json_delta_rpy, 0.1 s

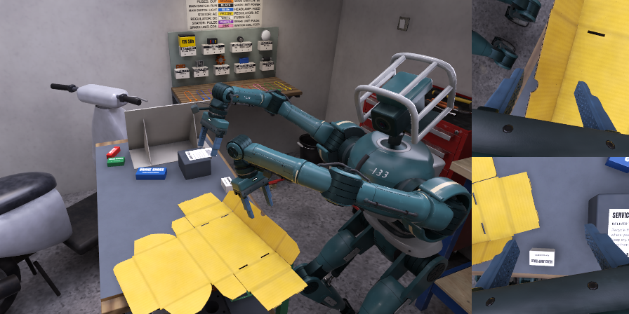R 537 -348 1034, 33 8 -94, 23 -97 0, 84. L 458 -47 959, -24 25 -94, 95 27 -17, 66. Base. Camera 822 690 1596, -31 -82 -49, -94 35 1

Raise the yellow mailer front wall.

{"right": {"position": {"x": 1.0, "y": 7.1, "z": -4.1}, "grip": 0.95}, "left": {"position": {"x": -2.2, "y": 0.7, "z": 0.5}, "rotation": {"roll": -0.6, "pitch": -1.6, "yaw": -1.0}, "grip": 0.23}}
